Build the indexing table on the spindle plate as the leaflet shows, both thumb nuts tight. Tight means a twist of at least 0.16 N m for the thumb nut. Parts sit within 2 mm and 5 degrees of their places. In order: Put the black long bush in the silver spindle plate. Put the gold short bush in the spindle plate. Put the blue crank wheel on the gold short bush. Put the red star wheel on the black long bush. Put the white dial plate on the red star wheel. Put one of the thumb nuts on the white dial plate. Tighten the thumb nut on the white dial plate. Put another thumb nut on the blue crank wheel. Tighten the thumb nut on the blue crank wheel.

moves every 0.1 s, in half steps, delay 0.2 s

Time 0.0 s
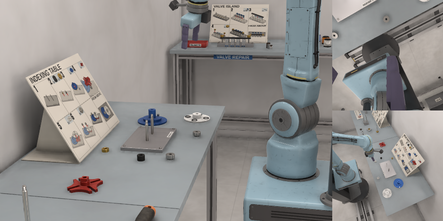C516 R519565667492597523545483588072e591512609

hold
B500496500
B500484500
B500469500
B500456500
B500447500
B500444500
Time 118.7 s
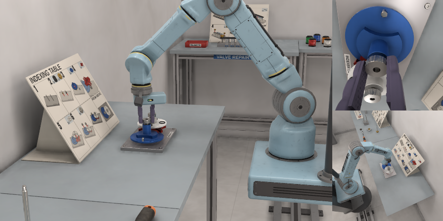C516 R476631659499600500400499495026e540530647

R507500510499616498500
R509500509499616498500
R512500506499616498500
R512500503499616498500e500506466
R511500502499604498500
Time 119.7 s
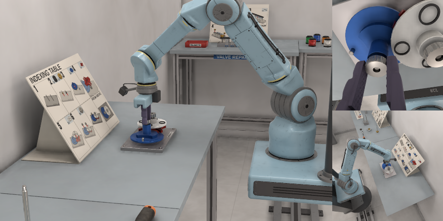C516 R480631662500600500532500595027e539533629

R502500499499510498500
R502500499499508498500
R502500499500508500500
R502500499500508500500
R502500499500508500500
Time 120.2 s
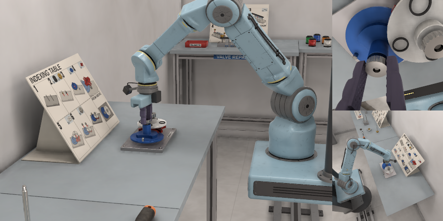C516 R481631662500600500547500588027e539534627

hold
hold
R499500498499502498515
hold
hold
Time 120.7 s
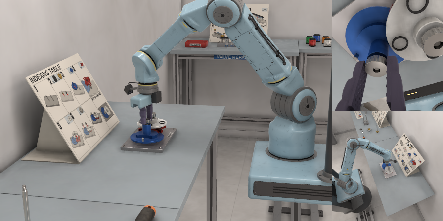C516 R481631662499600500550500587027e539534626

hold
R500498500
R502484503
R505464506500498503500
R505440506500494510500
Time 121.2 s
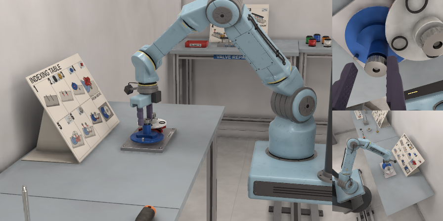C516 R481631662500600500551500586042e539534626

R505426506503490518500
R508434507506486525500
R508452507508482531500
R508466507509480536500
R508470507510480537500
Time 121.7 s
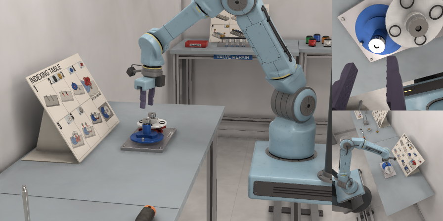C516 R482616664487599502544504590042e552525630

R510470507512480536500
R510470507513480535500
R509472506515482534500
R508472507516484533500
R506476505513488528500
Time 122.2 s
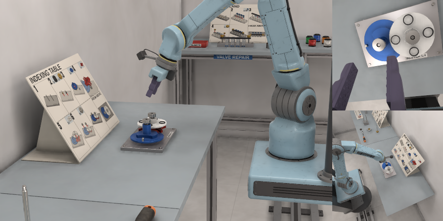C516 R484607666455589506524506597042e572516640

R505484504509492519500
R502492503504496509500
R500496500502498503500
hold
hold
